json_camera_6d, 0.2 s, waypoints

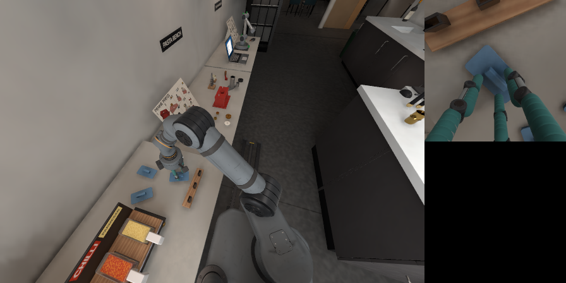R -191 180 797, -1 61 79, 7 79 -61, 42. Base. Camera 779, 0 -61 -79
{"arm": {"position": [-0.191, 0.180, 0.797], "rotation": [0.997, -0.052, 0.050, 0.072, 0.787, -0.612], "gripper": 0.042}, "base": [0.000, 0.000, 0.000]}

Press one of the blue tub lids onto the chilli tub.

{"arm": {"position": [-0.192, 0.188, 0.808], "rotation": [0.997, -0.051, 0.051, 0.072, 0.788, -0.611], "gripper": 0.013}, "base": [0.000, 0.000, 0.000]}
